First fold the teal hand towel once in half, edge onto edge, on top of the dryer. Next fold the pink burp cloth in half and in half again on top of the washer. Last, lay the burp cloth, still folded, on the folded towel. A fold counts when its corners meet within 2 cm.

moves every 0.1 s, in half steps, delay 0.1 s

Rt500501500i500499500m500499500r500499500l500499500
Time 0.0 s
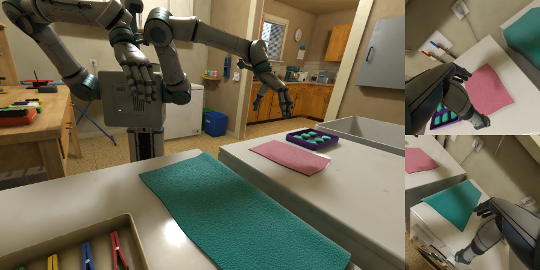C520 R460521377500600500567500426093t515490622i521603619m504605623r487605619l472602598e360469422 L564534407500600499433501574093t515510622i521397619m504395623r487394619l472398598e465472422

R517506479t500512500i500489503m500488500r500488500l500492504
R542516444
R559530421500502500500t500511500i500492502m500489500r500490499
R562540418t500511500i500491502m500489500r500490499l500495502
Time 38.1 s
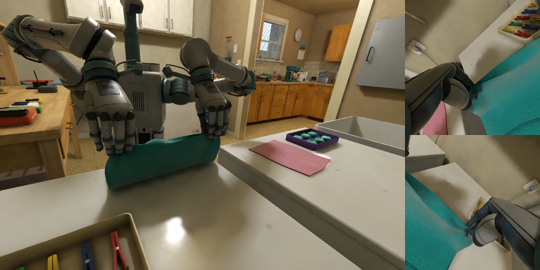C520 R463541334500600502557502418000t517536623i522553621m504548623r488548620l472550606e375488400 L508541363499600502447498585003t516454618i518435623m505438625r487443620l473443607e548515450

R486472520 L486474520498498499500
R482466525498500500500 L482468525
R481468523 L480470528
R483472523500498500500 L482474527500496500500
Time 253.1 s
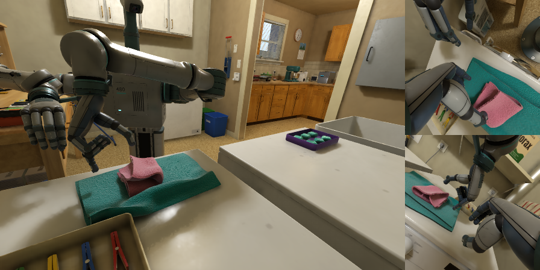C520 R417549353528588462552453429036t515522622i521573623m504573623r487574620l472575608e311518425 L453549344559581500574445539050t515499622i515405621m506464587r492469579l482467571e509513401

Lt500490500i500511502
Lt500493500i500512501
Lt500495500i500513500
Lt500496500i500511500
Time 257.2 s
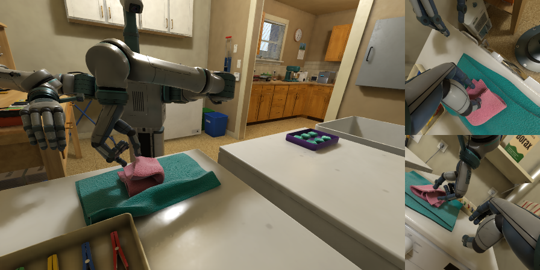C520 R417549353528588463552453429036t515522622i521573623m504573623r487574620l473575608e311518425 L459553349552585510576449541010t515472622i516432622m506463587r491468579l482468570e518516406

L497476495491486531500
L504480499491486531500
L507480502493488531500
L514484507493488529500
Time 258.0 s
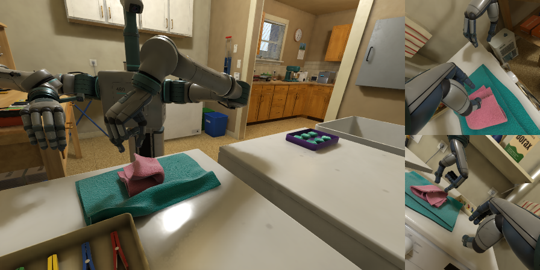C520 R417549353528588463552453429036t515522622i521573623m504573623r487574620l472575608e311518426 L462546351508600504579491561010t515472622i516432622m506463587r491468579l482468570e534522418

hold
hold
L498500500
L500500502
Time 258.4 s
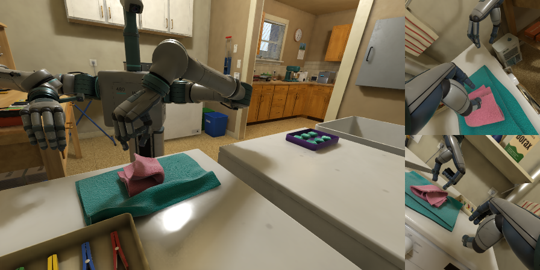C520 R417549353528588463552453429036t515522622i521573623m504573623r487574620l472575608e311518426 L463546352503600503578496563010t515472622i516432622m506463587r491468579l482468570e537524423

Lt500507502i499489500m500497504r500500501
Lt498528503i499467496m499481517r499494512l499498506
Lt499548496i500449485m497443528r495459535l494480526
Lt498553485i505450477m497423517r496419529l488443530
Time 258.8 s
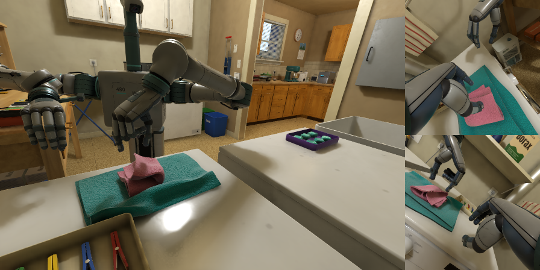C520 R417549353528588462552453429036t515522622i521573623m504573623r487574620l472575608e311518425 L463545352503600503578496563041t514488625i515412621m505453598r490466586l481467574e537524423

Lt499538483i504470483m499427499r496409506l487417505
Lt499520485i505486488r501436488l490431485
Lt502507493i503495495m501479490l496464479
Lt502503495r501491494l501489488
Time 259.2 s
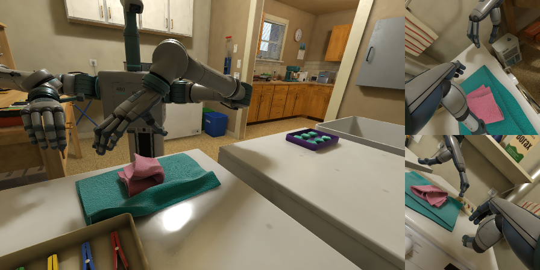C520 R417549353528588462552453429036t515522622i521573623m504573623r487574620l473575608e311518425 L463545352503600503578496563093t513535608i520371601m503373606r487372603l467385587e537524423

Ll501494492
L500506502498500500500t501492505i500509509m500510509r500511509l505507507e502512501
L503522505497500503500t500490509i500512510m500512510r500513511l503507508
L506536509497500505500t500487509i500512510m500513510r500513511l503508509
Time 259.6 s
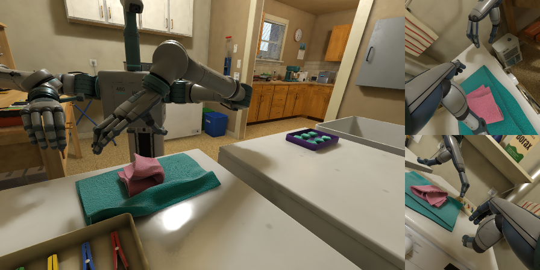C520 R417549353528588462552453429036t515522622i521573623m504573623r487574620l473575608e311518425 L463547352503600502578497563093t515533608i521374603m504373608r487373605l470382584e538525423

L506538509t500489507i500506504m500505504r500506504l501502502
L504538507499502502500t500496502i500504503m500505503r500505503l501502503
L503536503t500499501i500504503m500504503l500503503
L501534504499500502500
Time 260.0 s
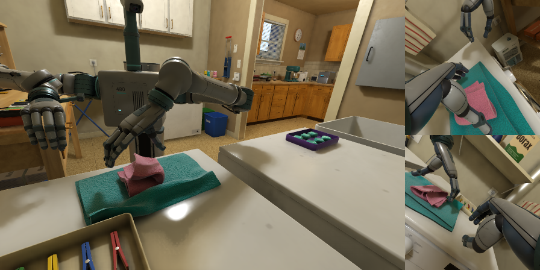C520 R417549353528588463552453429036t515522622i521573623m504573623r487574620l472575608e311518425 L464555354500600500578499562093t515522617i521383611m504383615r487383612l472387590e540528427

L500532502t500499500
L500530500t500496502i500502501m500501501
L500524500t500499500i500500501m500499500
L500520500t500495501i500503501m500502500
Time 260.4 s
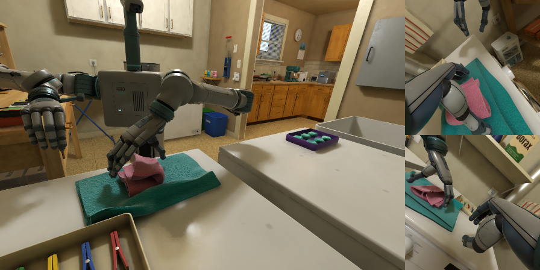C520 R417549353528588462552453429036t515522622i521573623m504573623r487574620l472575608e311518425 L464562354500600500578500563093t515520617i521387613m504385617r487385613l471389592e541530429

Lt500500499i500499500m500499500
hold
Lm500499500
hold
L498498500t500495504i500511506m500511506r500508505l500509506
L496496501501500498500t500489506i500513507m500513506r500510506l501510507
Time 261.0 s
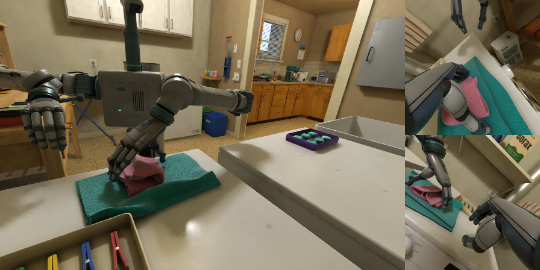C520 R417549353528588462552453429036t515522622i521573623m504573623r487574620l473575608e311518425 L464563354500600500578500563093t515519616i521386613m504385617r487385613l471389592e542531430

L496494499503502495500i500508504r500511505l501509506
L495494497503500495500t500493502i500505502r500504502
L495494495503500495500r500503501
L497494495503502495500t500503497m500501500r500506500l500504502
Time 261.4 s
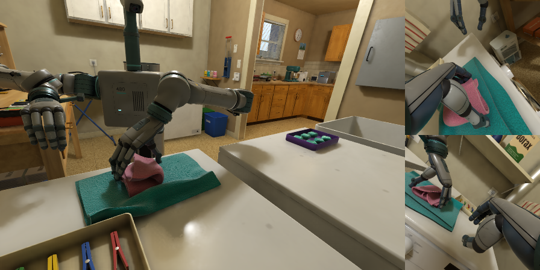C520 R417549353528588462552453429036t515522622i521573623m504573623r487574620l473575608e311518425 L463562354502600501578497562093t515509622i521397619m504397623r488396619l472399599e541530428

L497494495505504495500t501484501i500512503m500509500r500509500l500505503e490502484
L495494495505502495500t501467501i500520504m500514501
L495496495503500495500t502461500i500521503m500514500
Lt501468496i500522501m500517498r500509500l500508503
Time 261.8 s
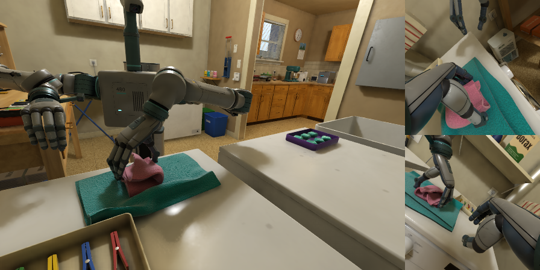C520 R417549353528588463552453429036t515522622i521573623m504573623r487574620l473575608e311518425 L463561353506600505579493561074t515495623i521408622m504405623r488403619l472404601e538530424

Lt501489497i500512500m500513498r500514500l500513505
Lt499505500i500505500r500516500l500514505
Lt499510501i500503499m500508500r500517500l501515504
Lt499509501i500502499r500513500l501512502
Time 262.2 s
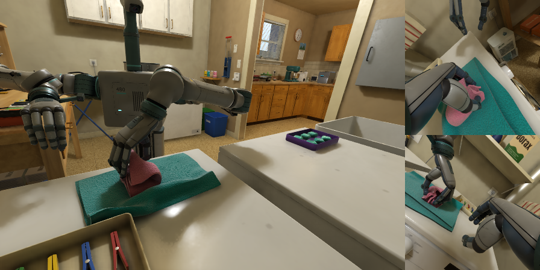C520 R417549353528588462552453429036t515522622i521573623m504573623r487574620l473575608e311518425 L462561353507600505579492561032t516471620i521427623m504421622r488417619l472416606e538529423

Lt500505500m500505500r500510500l500509501
Li500501500m500504500r500506500l500506500
Lt500501500i500502500m500504500r500506500l500505500
Ll500504500
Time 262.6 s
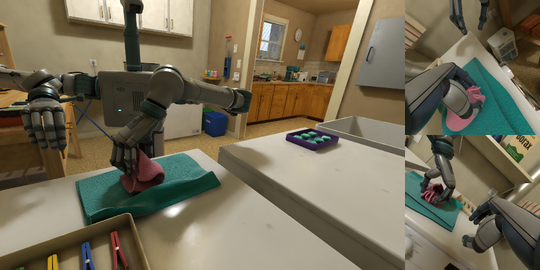C520 R417549353528588462552453429036t515522622i521573623m504573623r487574620l473575608e311518426 L462561353507600505579492561036t516480621i521429623m504428622r488430620l472429608e538529423

Li500502500m500503501r500504500l500503500
Lr500503500l500503500
hold
Lt500499500i500501500m500502500r500502500l500502500
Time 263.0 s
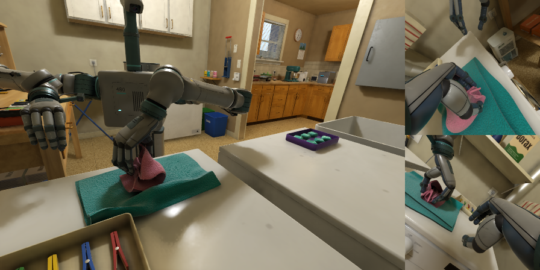C520 R417549353528588462552453429036t515522622i521573623m504573623r487574620l473575608e311518426 L462561353507600505579492561034t516480622i521431623m504432623r488435620l472433608e538529423

Lr500502500l500502500
Lm500501500l500501500
L498498499502500500500t499506501i500493501m500492501r500492502l499492500
L495498495t499518502i500479500m500479502r500478502l499481498
L492498494t500522500i500470497m500473501r500469501l500470494
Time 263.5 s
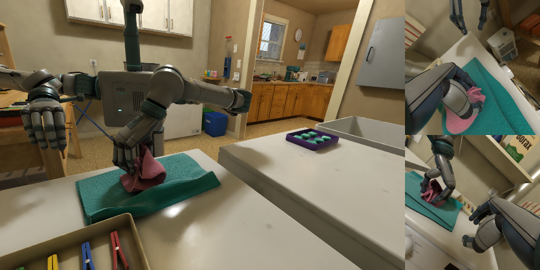C520 R417549353528588462552453429036t515522622i521573623m504573623r487574620l473575608e311518426 L462561352507600505579491561034t516481622i521431623m504432623r488436620l472434608e537529423

L490498494t500518500i500476497m500474499l500479495
L490498494t500511498r500482498l502488496
L490498494t500506499r500490498l500492496
L490498494r500494498l500494497
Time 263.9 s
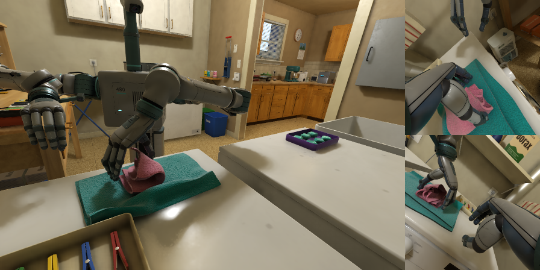C520 R417549353528588462552453429036t515522622i521573623m504573623r487574620l473575608e311518425 L460560351507600506579491561087t515503623i521401620m504402624r487405621l472407603e536529421

L490500494
L493500496m500499500
L493500498
hold
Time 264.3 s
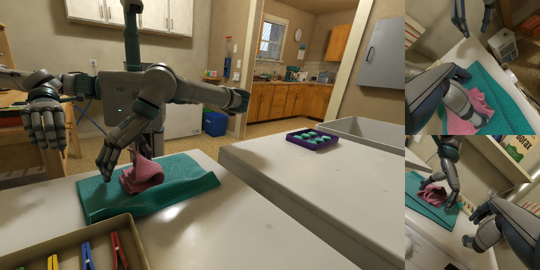C520 R417549353528588462552453429036t515522622i521573623m504573623r487574620l473575608e311518425 L458560350507600506579491561091t515506622i521400620m504399623r487399619l472401600e535529419

hold
hold
hold
hold
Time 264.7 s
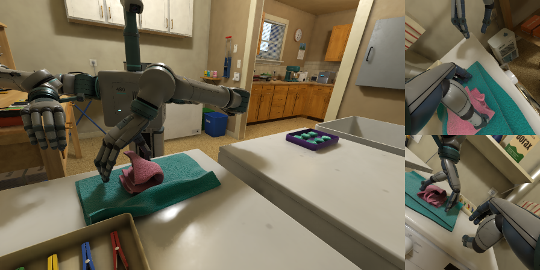C520 R417549353528588462552453429036t515522622i521573623m504573623r487574620l472575608e311518425 L458560350507600506579491561092t515506622i521400620m504399623r487399619l472401600e534529419

hold
L497492497505504486500
L497484495509506471500
L494478493510508465500e454466456
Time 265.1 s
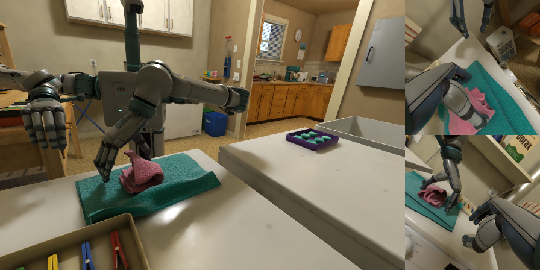C520 R417549353528588462552453429036t515522622i521573623m504573623r487574620l473575608e311518425 L458559350514599508579484559092t515506622i521400620m504399623r487399619l472401600e533527417

L495478495509508463500e451464459
L498480499510508465500e450462463
L498480500508508465500e451462469
L500480502507510463500
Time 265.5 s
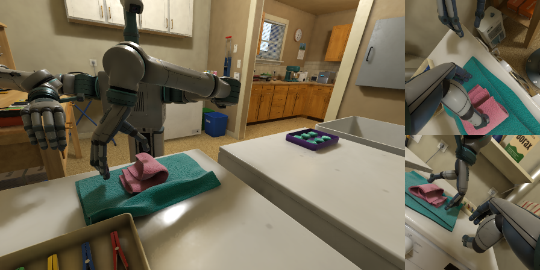C520 R417549353528588463552453429036t515522622i521573623m504573623r487574620l473575608e311518425 L458555349536592513576462553092t515506622i521400620m504399623r487399619l472401600e523520408

L503482503507512463500
L507484504506514466500
L512488507507514469500
L522492513504512476500
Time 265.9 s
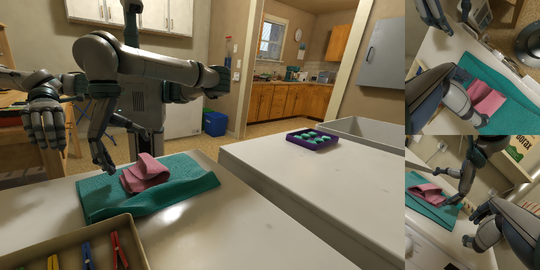C520 R417549353528588462552453429036t515522622i521573623m504573623r487574620l472575608e311518425 L459550350560579514567441544092t515506622i521400620m504399623r487399619l472401600e514511404

L527496518504510483500e508494506
L530502519502506491500
L527506516
L515504509
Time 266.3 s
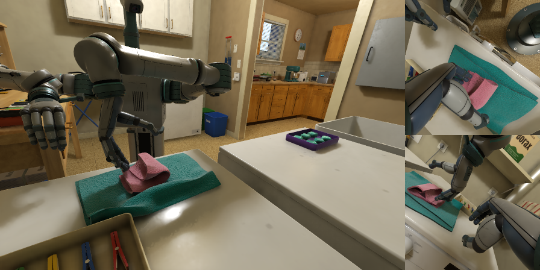C520 R417549353528588462552453429036t515522622i521573623m504573623r487574620l473575608e311518426 L466549354571569511562431538092t515506622i521400620m504399623r487399619l472401600e514509405

hold
hold
hold
L493486504509512502500
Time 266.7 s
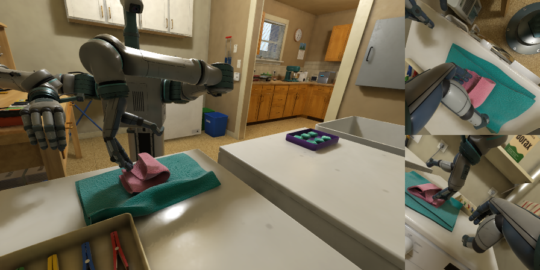C520 R417549353528588463552453429036t515522622i521573623m504573623r487574620l472575608e311518426 L467550355571569511562431538092t515506622i521400620m504399623r487399619l472401600e516509406

L485472508514520505500
L487478505509514504500
hold
hold
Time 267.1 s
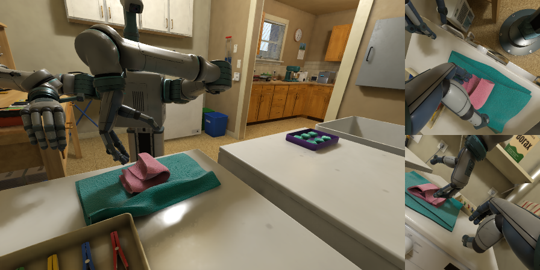C520 R417549353528588462552453429036t515522622i521573623m504573623r487574620l473575608e311518425 L465546356570570509566430527092t515506622i521400620m504399623r487399619l472401600e514508406

hold
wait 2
Li500499500m500505500r500501500
Lt500502500i498498499m500525498r500515502l501506503
Lt500503500i496497498m500545486r501546493l502529506
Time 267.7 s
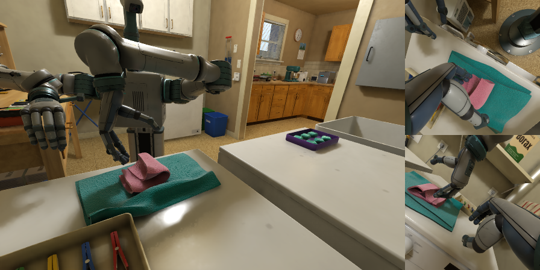C520 R417549353528588462552453429036t515522622i521573623m504573623r487574620l472575608e311518425 L465546356570570509566430527091t515506622i521400620m504400623r487399619l472401600e514508406

Lt500503500i495497498m501552474r503560473l507554493
Lm502538470r503551462l509557472
Lm502521477l507538468
Lt500501500l504514479
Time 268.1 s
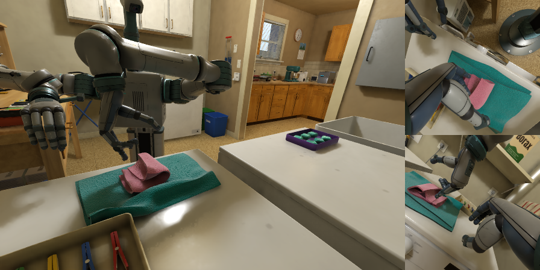C520 R417549353528588462552453429036t515522622i521573623m504573623r487574620l473575608e311518425 L465546356570570509566430527068t515509622i516397619m505455601r490459598l477452596e514508406

Lm501504494r501502496
Lt500493500i500505502r501502494l502501495
Lt500487500i500511503m500501498
hold
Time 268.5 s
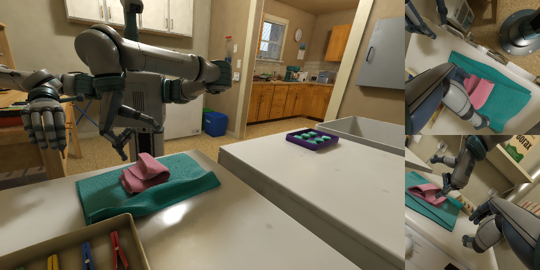C520 R417549353528588462552453429036t515522622i521573623m504573623r487574620l473575608e311518425 L465546356570570509566430527063t515508622i516397619m506464588r491468583l481467574e514508406

Lt500488500i500509502
Lt500488500i500506501
Lt500489500i500506501
Li499514501
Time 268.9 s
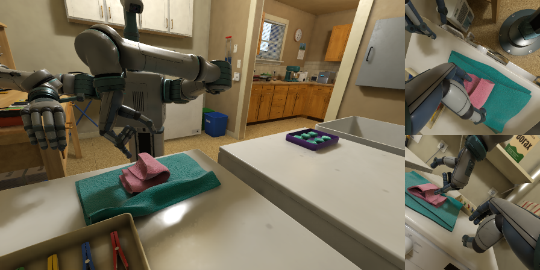C520 R417549353528588462552453429036t515522622i521573623m504573623r487574620l472575608e311518425 L465546356570570509566430527041t515493622i516409622m506464587r492469579l482468571e514508406

Lt499495500i499513501
Lt500497500
Lt500496500i500506500
Lt500495500i500506500
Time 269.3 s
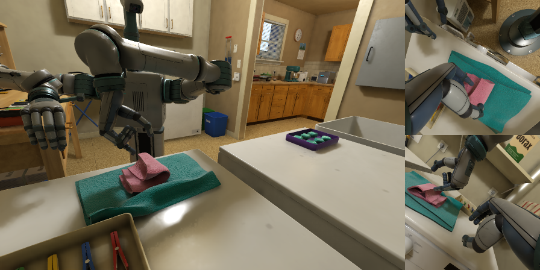C520 R417549353528588462552453429036t515522622i521573623m504573623r487574620l473575608e311518425 L465546356570570509566430527027t515485622i515422623m506464587r492469579l482468571e514508406

Lt500494500
Lt500501500i500504500
Lt501487497i502518497m500501497r500501497l501500497
Lt500498500i500503500m500499500r500500499l500500499
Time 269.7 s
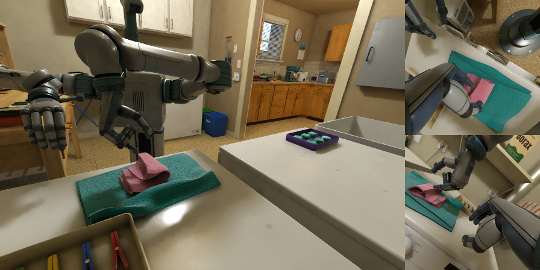C520 R417549353528588462552453429036t515522622i521573623m504573623r487574620l473575608e311518425 L465546356570570509566430527018t515479622i515429623m506464587r492469579l482468571e514508406

Lt501484496i502514497m500501498r500500497l501500498
Lt499502501i499490501m500499501r500499501l500500502
Lm500500501
hold
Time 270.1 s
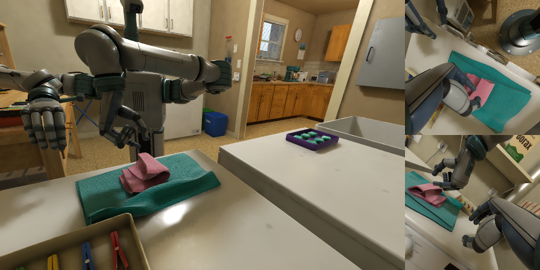C520 R417549353528588462552453429036t515522622i521573623m504573623r487574620l473575608e311518425 L465546356570570509566430527002t516469620i516440622m506464585r492469577l482468569e514508406

hold
Li500499500
L498502500
L485512506502500501500
L474524511
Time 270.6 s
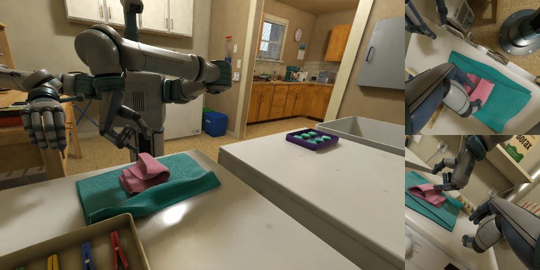C520 R417549353528588462552453429036t515522622i521573623m504573623r487574620l472575608e311518425 L465546356570570509566430527014t515475622i515429623m506464587r492468578l482468571e514508406

L478528512e494516491
L489528513
L497528513
L500524510
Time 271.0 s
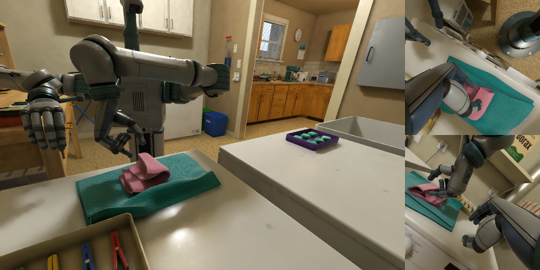C520 R417549353528588463552453429036t515522622i521573623m504573623r487574620l473575608e311518426 L460552358570571510567430526014t514476622i515429623m506464587r492468578l482468571e513510404

L500514506
hold
hold
hold
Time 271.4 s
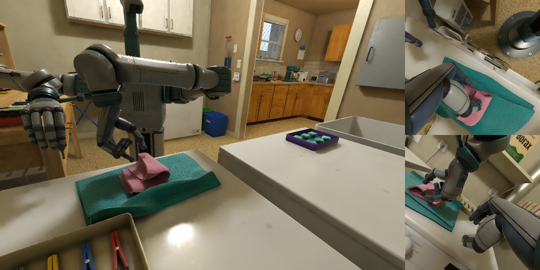C520 R417549353528588462552453429036t515522622i521573623m504573623r487574620l473575608e311518426 L460555359570571510567430526014t514476622i515429623m506464587r492468578l482468571e514512404

L507502504
L513504509
L517502510
L516500508498500500500
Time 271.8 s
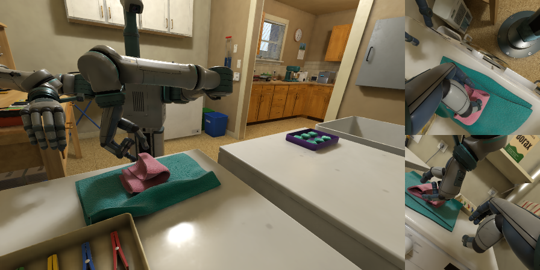C520 R417549353528588463552453429036t515522622i521573623m504573623r487574620l473575608e311518426 L461555360570571510567430526014t514476622i515429623m506464587r492468578l482468571e516512405

L514502507
L514502505
L509498504
L507492502
